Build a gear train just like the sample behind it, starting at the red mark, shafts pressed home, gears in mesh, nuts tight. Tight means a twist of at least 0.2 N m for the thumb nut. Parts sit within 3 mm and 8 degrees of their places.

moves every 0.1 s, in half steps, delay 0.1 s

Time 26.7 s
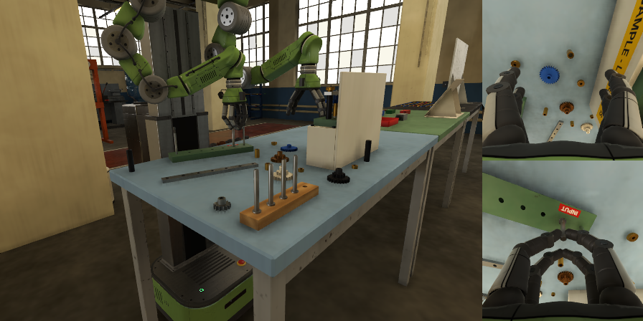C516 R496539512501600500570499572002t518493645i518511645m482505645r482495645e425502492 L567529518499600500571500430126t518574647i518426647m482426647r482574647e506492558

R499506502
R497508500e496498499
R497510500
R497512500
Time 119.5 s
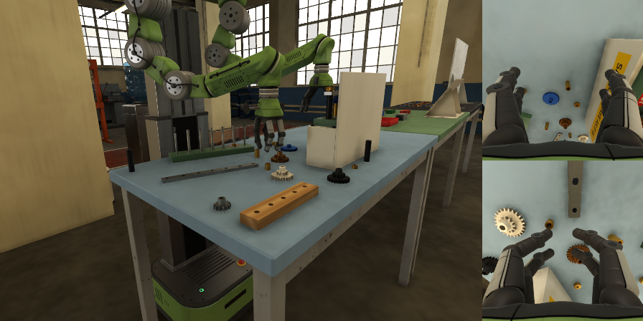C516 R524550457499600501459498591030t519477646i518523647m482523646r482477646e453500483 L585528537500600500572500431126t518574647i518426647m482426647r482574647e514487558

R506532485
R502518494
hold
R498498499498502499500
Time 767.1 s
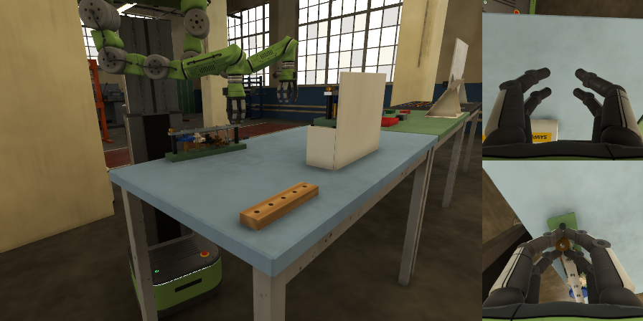C516 R495535532499600500538500407000t518494647i518508647m482507647r482493647e419481532 L560520593500600499570501571038t518527647i518473646m482473647r482527647e486479586

Rt500508496i500489495m500490495r500511495
R499498502500502500500t500510495i500487494m500487494r500514493
R499498502498512499500t500506497i500491496m500492497r500510496
R497498500498524499500t500506497i500491496m500492497r500510496
R497498500500536500500t500508497i500489495m500490496r500511495
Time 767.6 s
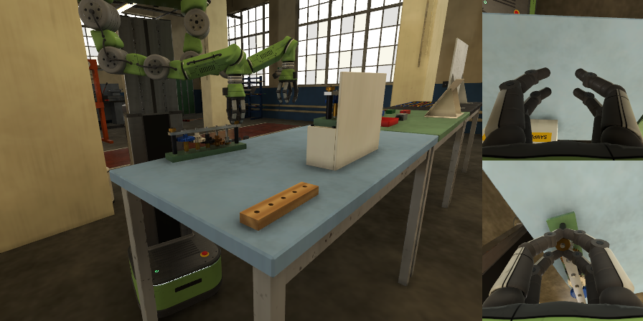C516 R495535532500600499529500404000t518495647i518507647m482506647r482494647e419481532 L560520593500600499570501571038t518527647i518473646m482473647r482527647e486479586

R500498500500548500500t500509496i500487494m500488494r500513494
R500498500500558500500m500489495
R499498502498566499500t500511495i500485493m500487493r500511494
R499498502498570499500t500512494i500484492m500484492r500513493
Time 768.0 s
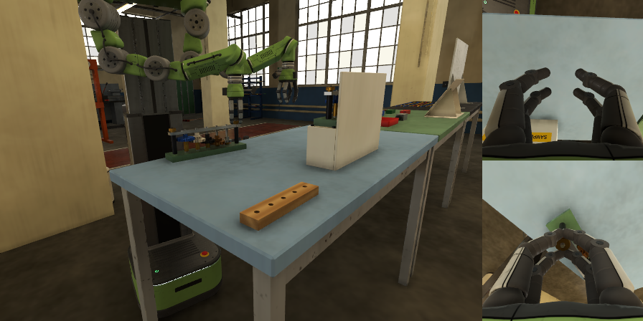C516 R495535532499600499488499401000t519496647i518507646m482506647r482498645e419483532 L560520593500600499570501571038t518527647i518473646m482473647r482527647e486479586

R499498502501568498500i500483492
R499498502501568498500m500483491
R499498502500570500500
R500498503500570500500
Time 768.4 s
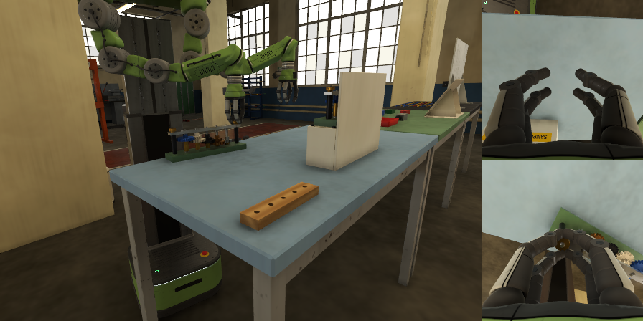C516 R495535532500600500442500419000t519498646i518504646m482506647r482499645e419485532 L560520593500600499570501571038t518527647i518473646m482473647r482527647e487479586

R500498503498570499500t499509495i500487493m500484492r500511494
R500498500498570499500
R496498499500570500500t499511495i500486493m500483492r500512494
R496498499500570500500m500482491
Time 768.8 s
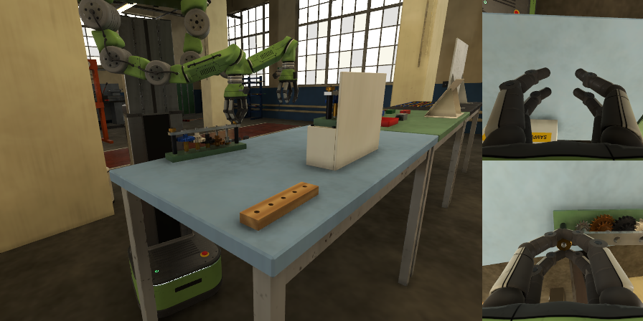C516 R496535532500600500412500453000t519496646i518504645m482507647r482500644e420487532 L560520593500600499570501571038t518527647i518473646m482473647r482527647e486479586

R497500500500568500500t500510495i500489494m500485492r500509495
R497500500500568500500t500507496i500492496m500488494r500506497
R497500500500568500500
R497500500500562500500t500508496i500491496m500487494r500507497
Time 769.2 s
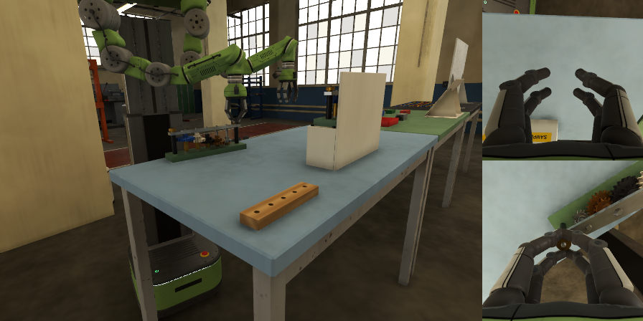C516 R496535532500600500400500509000t519496646i518504645m482507647r482500644e420488532 L560520593500600499570501571038t518527647i518473646m482473647r482527647e486479586

R497498500500552500500t500509496m500486494
R497498500500542500500m500487494
R497498500500532500500
R497498500500518500500i500492496r500507497
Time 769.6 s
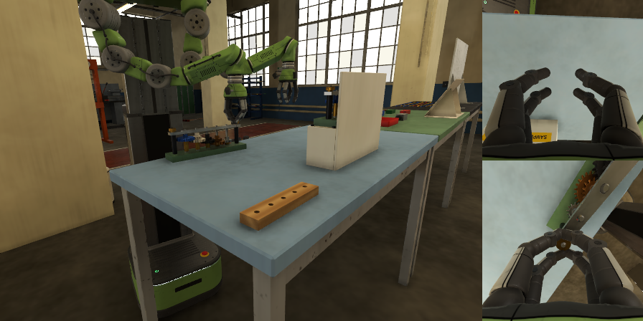C516 R496535532500600500407500538000t519495647i518503645m482507647r482500644e420489532 L560520593500600499570501571038t518527647i518473646m482473647r482527647e486479586

hold
Ri500491496m500486494
Rt499510495i500490495m500485493r500509495
hold
Rt499503497i500497497m500492495r500501498
Rt500490499i500511500m500507498r500486501
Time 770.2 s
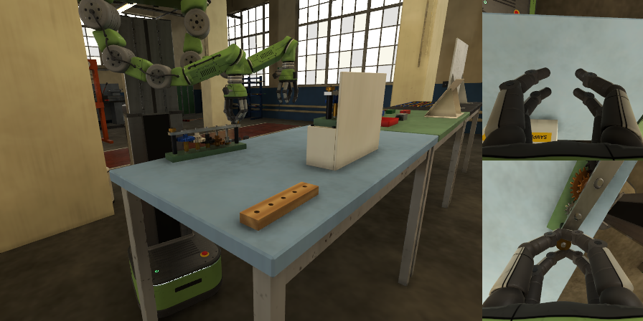C516 R496535532500600500409499542000t519495646i518503644m482507647r482499644e420489532 L560520593500600499570501571038t518527647i518473646m482473647r482527647e486479586

Rt500481500i500521502m500517500r500476503
Rt500481501i500523503m500518501r500477503
Ri500521502m500515501r500483502
Rt500495500i500508500m500507500r500493500
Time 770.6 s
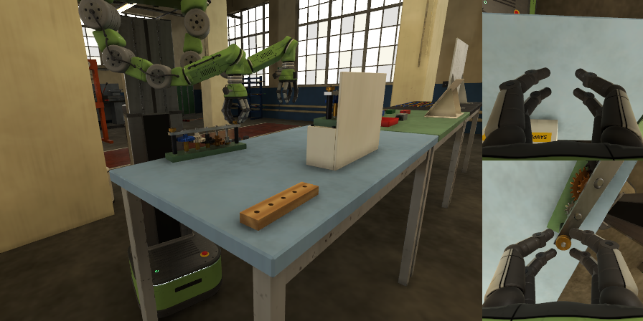C516 R496535532500600500409499542035t519475647i518526647m482525647r482476647e420489532 L560520593500600499570501571038t518527647i518473646m482473647r482527647e486479586

Ri500502500m500502500
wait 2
R498500503i500499500
R498500506
R498498509
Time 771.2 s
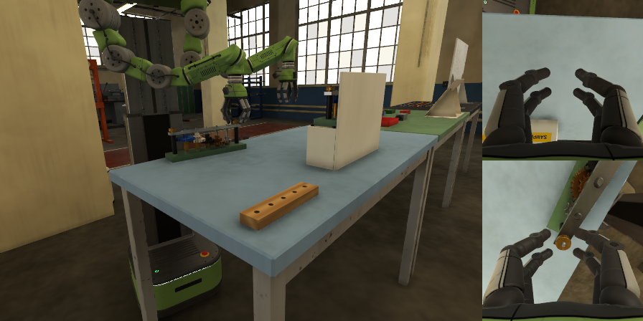C516 R496535532500600500409499542035t519475647i518526647m482525647r482475647e421489532 L560520593500600499570501571038t518527647i518473646m482473647r482527647e486479586

R502498511
R502500514
R502500514
R502500511
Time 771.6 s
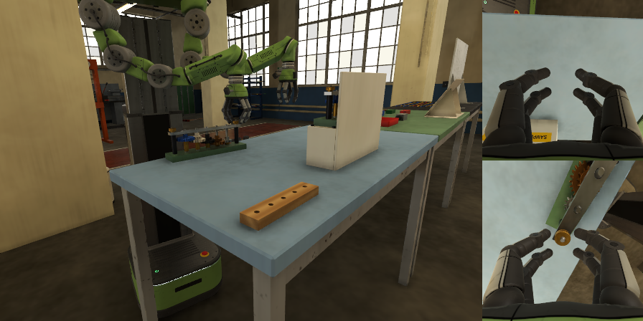C516 R497535535499600500409499542035t519475647i518526647m482525647r482475647e421489533 L560520593500600499570501571038t518527647i518473646m482473647r482527647e486479586

R501498508
R500498507
hold
hold
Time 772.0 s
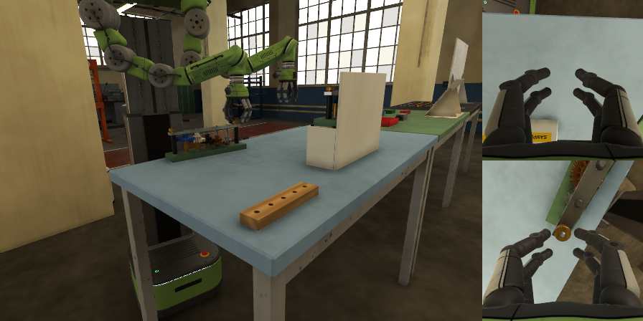C516 R498535536500600500409500542035t519475647i518526647m482525647r482475647e422489534 L560520593500600499570501571038t518527647i518473646m482473647r482527647e486479586

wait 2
R496502499
hold
R497502500
Rt500503500i500497500m500497500r500503500
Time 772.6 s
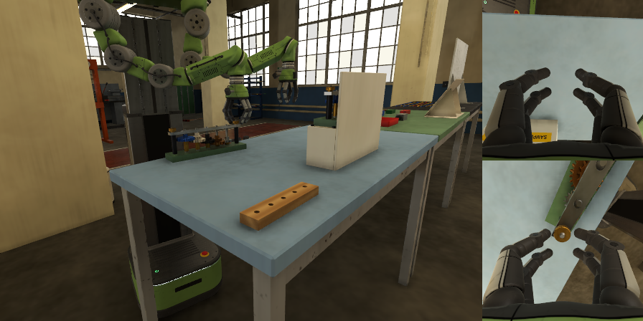C516 R498536536500600500409499542035t519475647i518526647m482525647r482475647e422489534 L560520593500600499570501571038t518527647i518473646m482473647r482527647e486479586

Rt500505500i500495500m500495500r500505500
Rt500505500i500495500m500495500
Rt500505500i500495500m500495500r500505500
Rt500505500i500495500m500495500r500505500
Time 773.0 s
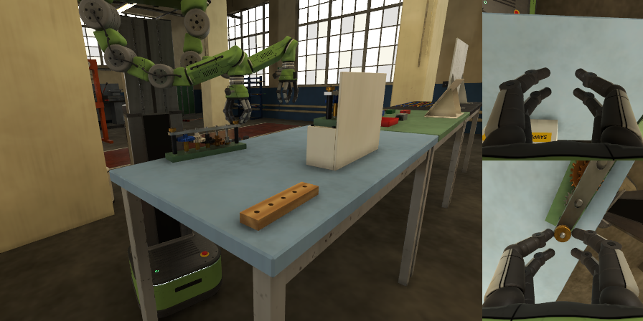C516 R498536536500600500409499542025t519480647i518521647m482521647r482479647e422489534 L560520593500600499570501571038t518527647i518473646m482473647r482527647e486479586

Rt500505500i500495500m500495500r500505500
Rt500501500i500498500m500495500r500505500
Ri500500499m500494500r500505500
Rt500500499m500494500r500505500
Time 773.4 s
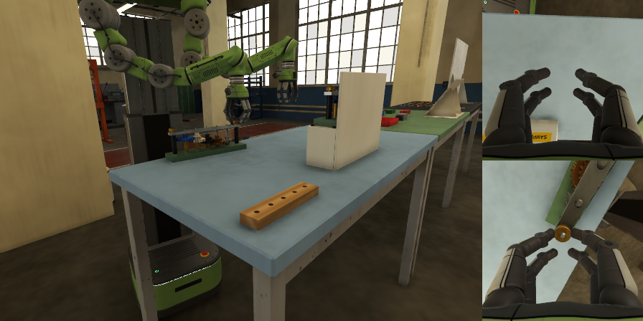C516 R498536536500600500409500542022t519481647i518520647m482514647r482486647e422489534 L560520593500600499570501571038t518527647i518473646m482473647r482527647e486479586

Rm500494500r500505500
Rm500494500r500505500
Rm500494500r500505500
Ri500501500m500494500r500505500
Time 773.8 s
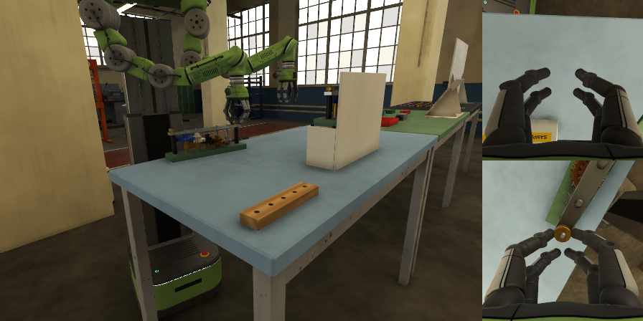C516 R498536536500600500409499542023t519481647i518520646m482507647r482491647e422489534 L560520593500600499570501571038t518527647i518473646m482473647r482527647e486479586

Rr500505500
Rt500505498i500493498m500492496r500507497
Rt500515494i500479492m500480488r500519489
Rt500523490i500468485m500469479r500530480
Rt500524488i500467483m500468477r500532478
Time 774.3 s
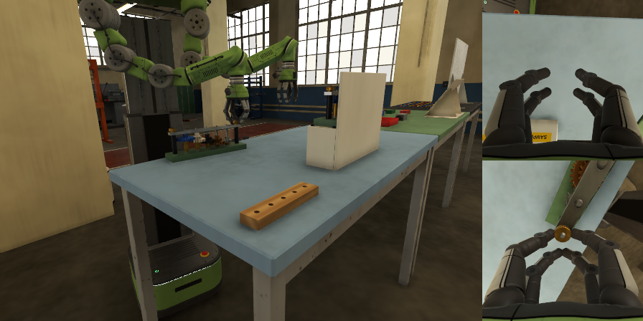C516 R498536536500600500409499542018t519484646i518518646m482504646r482494645e422489534 L560520593500600499570501571038t518527647i518473646m482473647r482527647e486479586

Rm500468478
Ri500467483
hold
Rt500523489
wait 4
R494496501
hold
hold
R496496499498512499500
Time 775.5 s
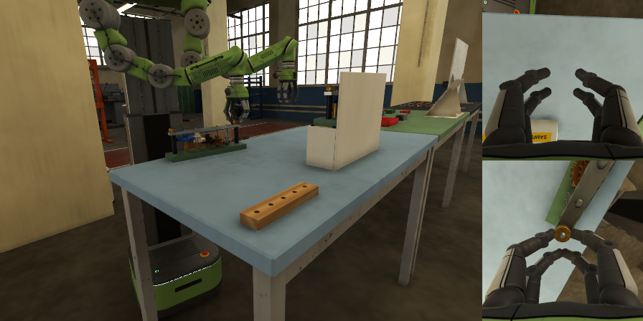C516 R498536536500600501409499542018t519484646i518517646m482504646r482494645e422489534 L560520593500600499570501571038t518527647i518473646m482473647r482527647e486479586

R498496499498524499500
R500496497500530500500
R500496497500530500500
R500496497500532500500
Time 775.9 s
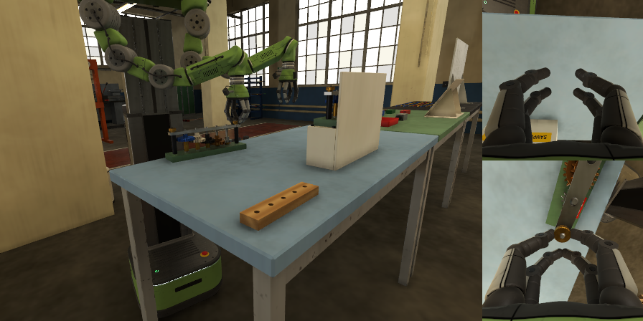C516 R499536535500600500421500561017t518483646i518517646m482504646r482494645e422489534 L560520593500600499570501571038t518527647i518473646m482473647r482527647e486479586

R500496497500530500500
R498496499500518500500
R496496499500508500500
hold
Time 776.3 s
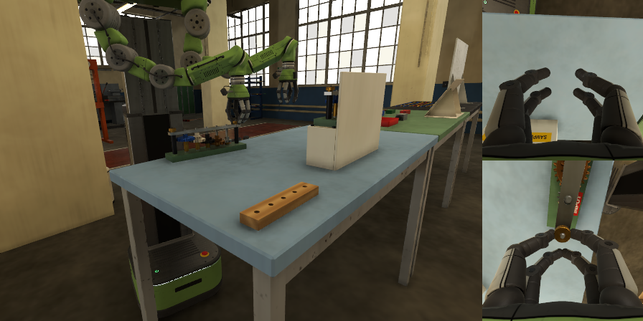C516 R499536535500600500428500569017t518483646i518517646m482504646r482494645e423490533 L560520593500600499570501571038t518527647i518473646m482473647r482527647e486479586

hold
R497496500500514500500
R498496499500526500500
R500496497500530500500
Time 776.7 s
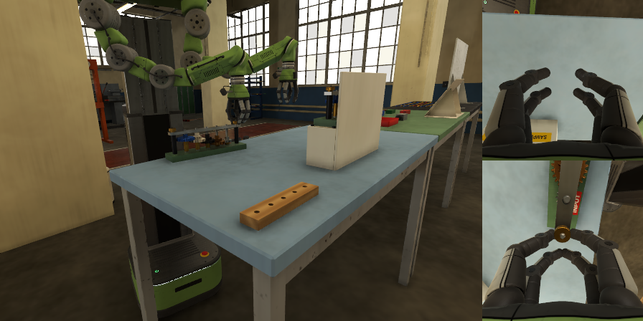C516 R499536534500600500434500575017t518483646i518517646m482504646r482494645e423490533 L560520593500600499570501571038t518527647i518473646m482473647r482527647e486479586

R500496497500532500500
R500496497500532500500
R500496497500530500500
R498496499500518500500
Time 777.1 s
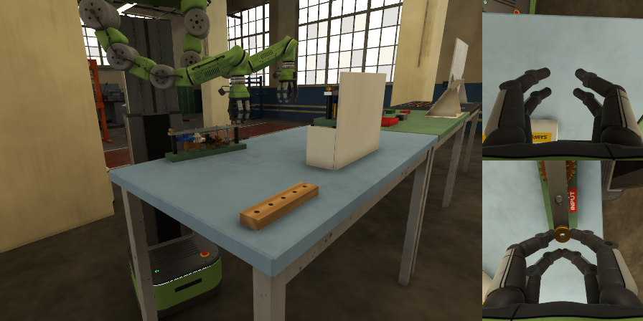C516 R500536534500600501452499588018t518483646i518517646m482504646r482494645e424490533 L560520593500600499570501571038t518527647i518473646m482473647r482527647e486479586

hold
R497496500
R497496500497502500500
hold
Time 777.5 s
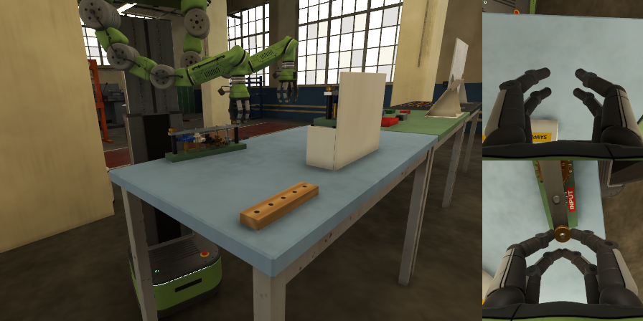C516 R500536533500600500455500589018t518484646i518517646m482504646r482494645e424490533 L560520593500600499570501571038t518527647i518473646m482473647r482527647e486479586

R497496500500502500500
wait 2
Rt501527486i499463479m500465474r500535475
Rt501529484i499460475m500462470r500538471
Rt501530483i499459474m500461469r500539470
Ri499459474
Ri499459474
Ri499459474
Ri499459474
Ri498459474
Ri498459474
Ri498459474
Ri498459474
Ri498459474
Ri498459474
Ri498459474
Ri498459474
R497494500i498459474
Ri498459474
Ri498459474
Ri498459474
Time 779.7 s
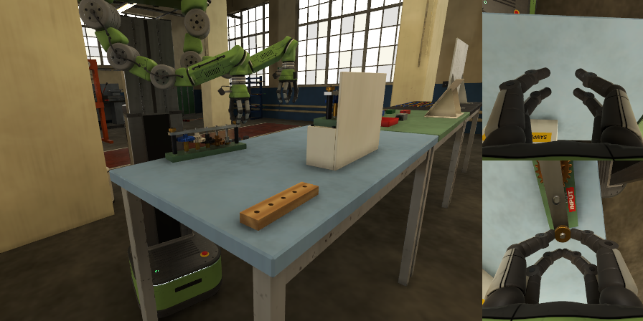C516 R500536533500600500455500589017t518484646i518517646m482504645r482494645e424490533 L560520593500600499570501571038t518527647i518473646m482473647r482527647e486479586

Ri498459474
R497494500500506500500i498459474
R498494499500516500500i498459474
R498496499500518500500i497459474
Ri497459474
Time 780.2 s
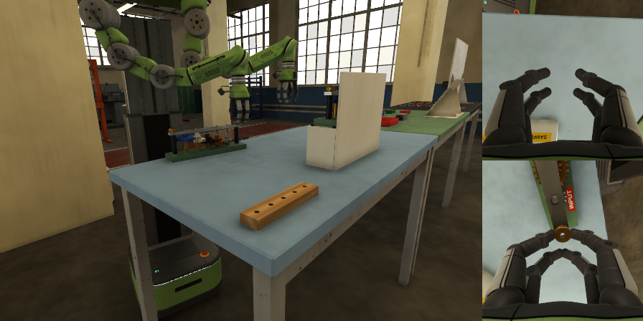C516 R500536533500600501462499593017t518484646i518517646m482504645r482494645e424490533 L560520593500600499570501571038t518527647i518473646m482473647r482527647e486479586

Ri497459474
Ri497459474
Ri497459474
R497494500500508500500i497459474
R497494498500518500500i497459474
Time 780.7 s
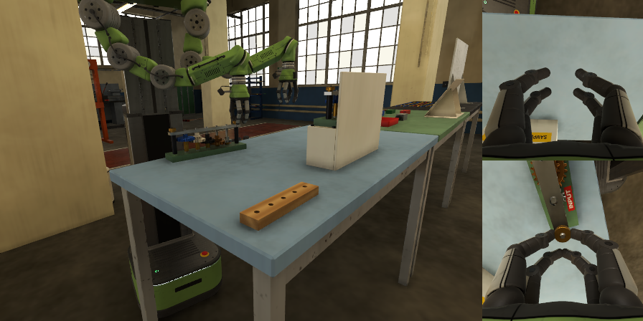C516 R500536533500600501464499593017t518484646i518517646m482504645r482494645e424490533 L560520593500600499570501571038t518527647i518473646m482473647r482527647e486479586

R498496499500518500500i497459474
Ri497459474
Ri497459474
Ri497459474
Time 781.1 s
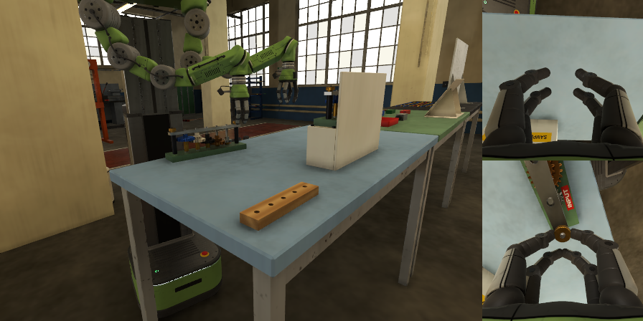C516 R500536533500600501470499596017t517484646i518517646m482504645r482494645e424490533 L560520593500600499570501571038t518527647i518473646m482473647r482527647e486479586

Ri497459474
R497494500499508502500i496459474
R497494498499518502500i496459474
R497496498500518500500i496459474
Ri496459474
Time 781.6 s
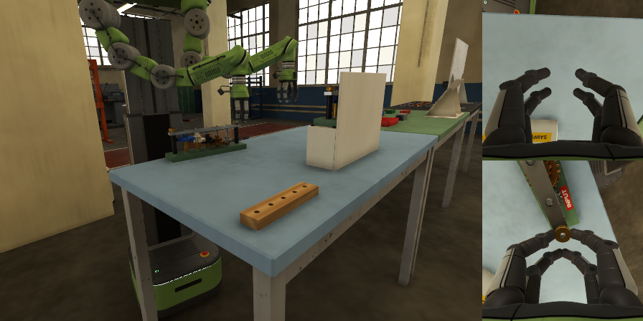C516 R500536532500600501478499598017t517484646i518517646m482504645r482494645e424490532 L560520593500600499570501571038t518527647i518473646m482473647r482527647e486479586

Ri496459474
Ri496459474
Ri496459474
Ri496459474
R497494500498498499500i496459474
R498494499498496499500i496459474
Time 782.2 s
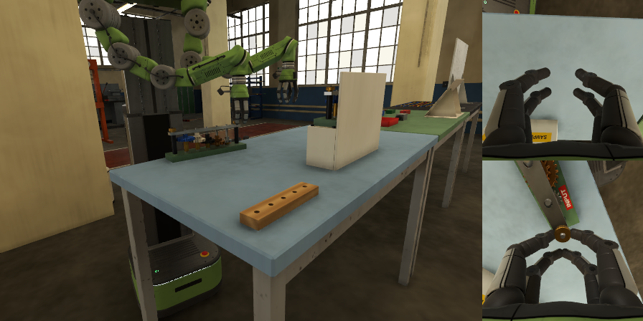C516 R500536532500600500478500597017t517484646i518517646m482504645r482494645e424490532 L560520593500600499570501571038t518527647i518473646m482473647r482527647e486479586

R500494497500498500500i495459474
R502494494i495459474
R503494490500504500500t502529484i495458474
R505494486i495458473
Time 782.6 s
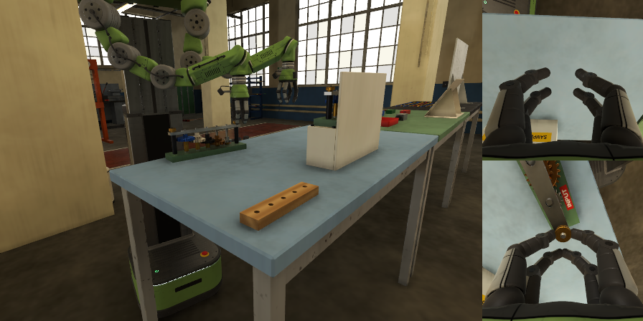C516 R500536532500600501477499597017t518485645i518519646m482504645r482494645e425490532 L560520593500600499570501571038t518527647i518473646m482473647r482527647e486479586

R508494486498506499500i495457473
Rt501527485i495456472
Rt501526485i495456472
Ri495456472
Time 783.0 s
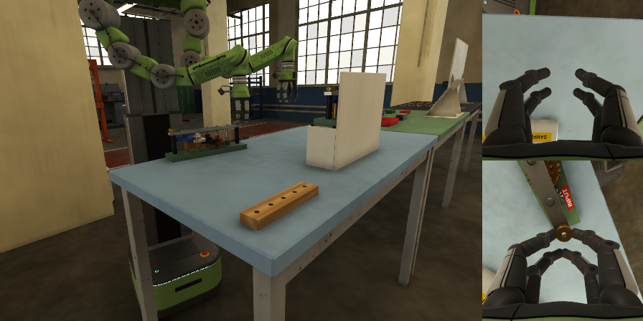C516 R501536531500600501479499598018t519486645i518519646m482504645r482494645e425489532 L560520593500600499570501571038t518527647i518473646m482473647r482527647e486479586

Ri495456472
Ri495456472
Ri495456472
Ri495456472
Ri495456472
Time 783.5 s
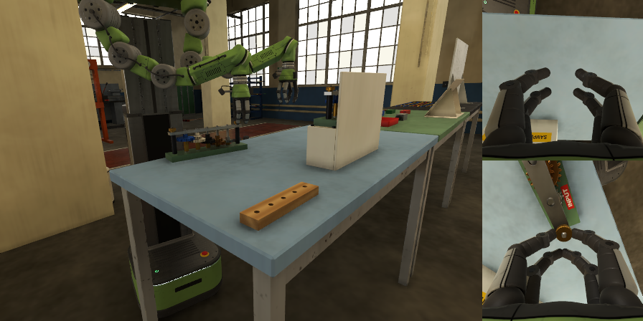C516 R502536530500600500479500598018t519486645i518519646m482504645r482494645e425489532 L560520593500600499570501571038t518527647i518473646m482473647r482527647e486479586

Ri495456472
Ri495456471
Ri495456471
Ri495455471
Ri495456471
Ri495456471
Ri495456471
Ri495456471
Ri495456471
Ri495456471
Ri495456471
R497496498i495456471
R498496496499504502500i496456471
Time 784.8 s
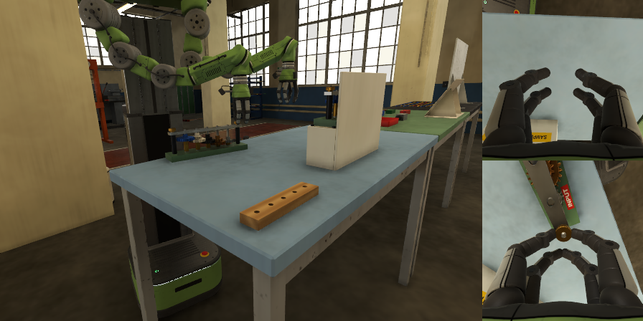C516 R502536530500600500479500598017t519485645i518519646m482504645r482494645e426489531 L560520593500600499570501571038t518527647i518473646m482473647r482527647e486479586

R500496493499506502500i496456471
R503496490500506500500t500527486i496456472
R503494485500508500500i496456472
R505494484498508499500i496456472
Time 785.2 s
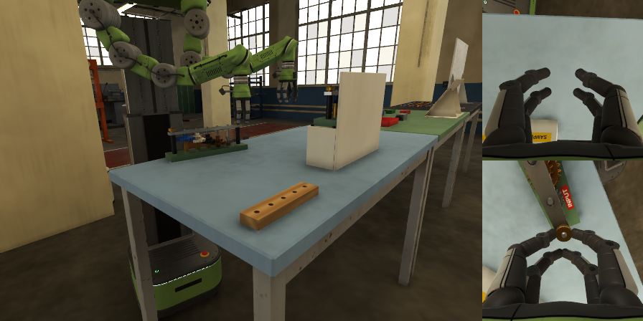C516 R502536529499600501483499598018t518486645i518520646m482504645r482494645e427488531 L560520593500600499570501571038t518527647i518473646m482473647r482527647e486479586

R506496482498508499500t501526486i496456471
R506496482498506499500i496455471
R505496484498506499500i496455471
R503494485t500524487i496454471
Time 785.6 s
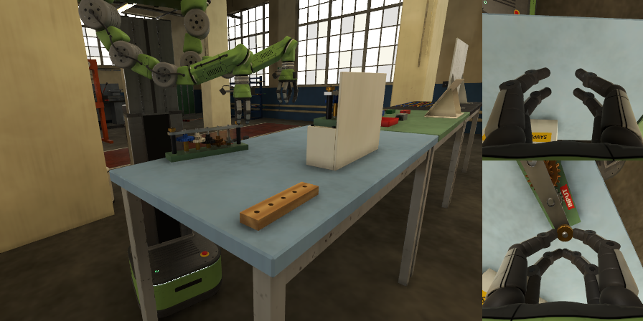C516 R503536527500600501487499599018t519487645i518521646m482504645r482494645e427488530 L560520593500600499570501571038t518527647i518473646m482473647r482527647e486479586

R502496487i496454471
Ri496454471
Ri496454471
R500496493i496455471
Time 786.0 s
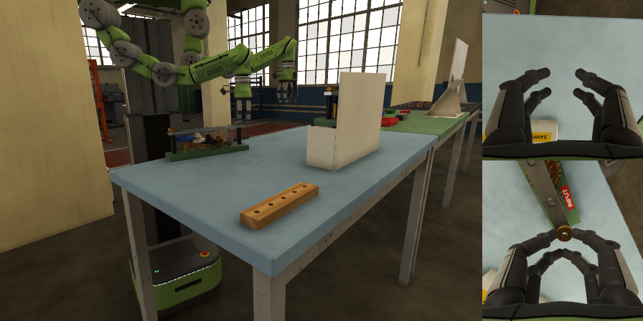C516 R504536526500600501488499599018t518487645i518520646m482504645r482494645e428488530 L560520593500600499570501571038t518527647i518473646m482473647r482527647e486479586

Ri496455471
Ri496455471
Ri496455471
Ri496454470
Ri496454470
Ri496454470
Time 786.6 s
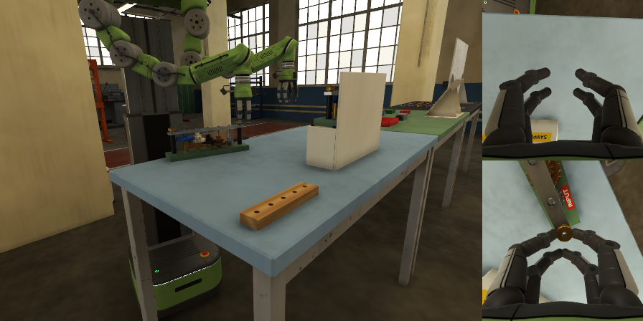C516 R504536526500600500488500599018t518486645i518520646m482504645r482494645e428488530 L560520593500600499570501571038t518527647i518473646m482473647r482527647e486479586

Ri496454470
Ri496454469
Ri496454469
Ri496454469
R496496499500502500500i496455470
Rt501525486i496455470
Ri496455470
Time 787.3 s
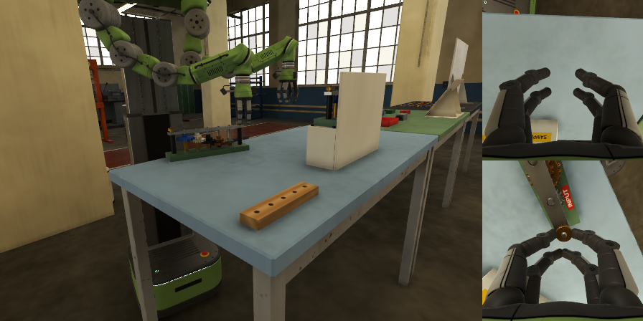C516 R504536526500600500488500599018t519485645i518519646m482504645r482494645e428488530 L560520593500600499570501571038t518527647i518473646m482473647r482527647e486479586

Ri495455470
Ri495455470
Ri495455470
Ri495455470
Ri496455470
R497496500i496455470
Ri496456470
Ri496456470
Rt500527486i496456470
Ri496456470
Ri496456470
Ri496456470
Ri496456470
Ri496456470
Ri496456470
Ri496456470
R495498504500506500500i496456470
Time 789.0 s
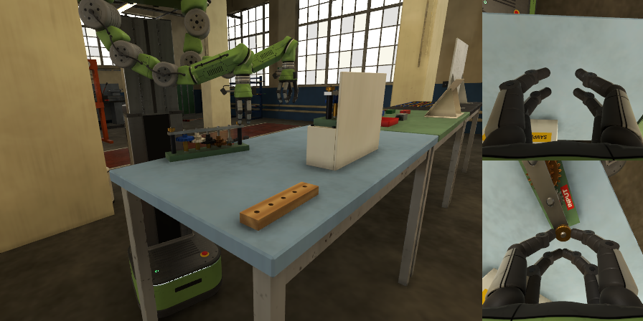C516 R504536525500600500488500599017t518485646i518518646m482504645r482494645e428488530 L560520593500600499570501571038t518527647i518473646m482473647r482527647e486479586

R494498505500510500500i496456470
R494498505500512500500i496457471
R495498504500512500500t501528485i496457471
Ri495457471
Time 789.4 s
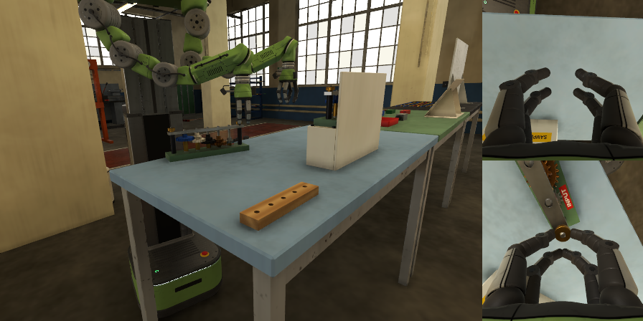C516 R504536525500600499495501600018t518484646i518518645m482504645r482494645e427488530 L560520593500600499570501571038t518527647i518473646m482473647r482527647e486479586

R495498504502504501500i495457471
Ri495457471
Ri495457471
Ri495457471
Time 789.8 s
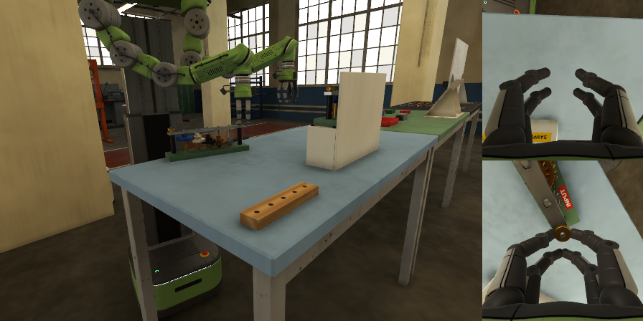C516 R504536526500600500496500600018t518483646i518518646m482504646r482494645e428488530 L560520593500600499570501571038t518527647i518473646m482473647r482527647e486479586

Ri495457471
Rt501519491i497469484m500472482r500528483
Rt500505499i499492498m500493497r500507497
Rt500499500i500501500m500501500r500499500
Rt500499500m500501500r500499500
Rt500499499i500502499m500501499r500499499
Rt500499499i500502499m500502499r500498499
Rt501494500i500507500m500509500r500491500
Rt501487500i500513501m500521501r500481501
Rt501487500i500511501m500520501r500482501
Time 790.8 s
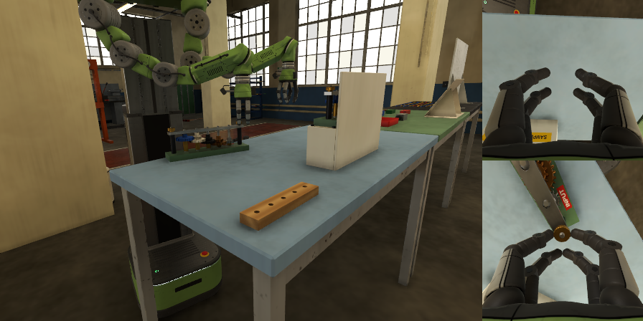C516 R504536526499600500497500600030t518477646i518523645m482510646r482488646e428488530 L560520593500600499570501571038t518527647i518473646m482473647r482527647e486479586

Rt500494500i500506501m500515501r500487501
Rt500501500i500501500
Rt500504500i500498500m500503500r500497500
hold
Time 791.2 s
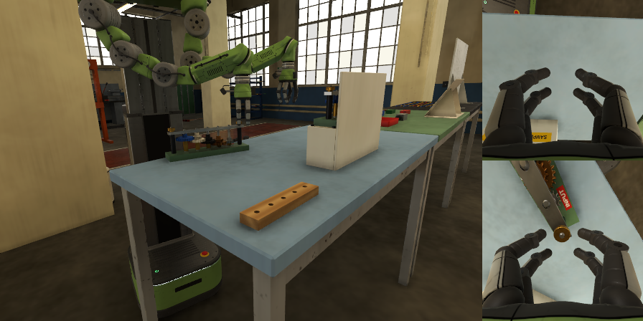C516 R504536526499600500497500600044t518470646i518530646m482528647r482472647e428488530 L560520593500600499570501571038t518527647i518473646m482473647r482527647e486479586

Rt500501500
R497494500
R497484500
R496470502
R496458502
